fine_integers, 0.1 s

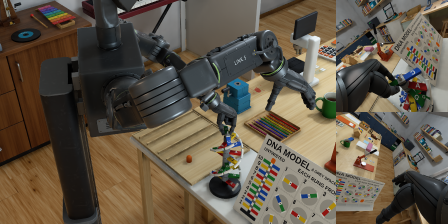R 461 -274 607, 0 0 -100, 100 0 0, 81, tips 13 -10 103, 18 89 104, 3 89 105, -11 90 102, -24 88 86. L 427 86 251, -2 -20 -98, -100 10 0, 5, tips 13 -25 105, 13 -47 105, 6 -38 52, -8 -35 47, -18 -35 43. Base. Camera 28 -1148 1266, 12 80 -58, 98 -18 -4
46134,-27441,60706,-22189,-22204,12,8060,1256,-1028,10332,1775,8899,10427,332,8948,10526,-1054,8990,10218,-2366,8784,8576,42678,8632,25127,20054,-22150,2044,489,1251,-2497,10456,1343,-4721,10549,576,-3771,5243,-839,-3526,4726,-1802,-3466,4299,0,0,0

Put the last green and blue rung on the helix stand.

46142,-27430,60710,-22195,-22209,17,8060,1253,-1026,10332,1776,8898,10428,330,8947,10526,-1056,8989,10218,-2368,8783,8577,42654,8628,25170,20055,-22148,2039,619,1250,-2345,10458,1341,-4829,10554,572,-3770,5311,-844,-3447,4676,-1770,-3466,4298,4,-9,-2
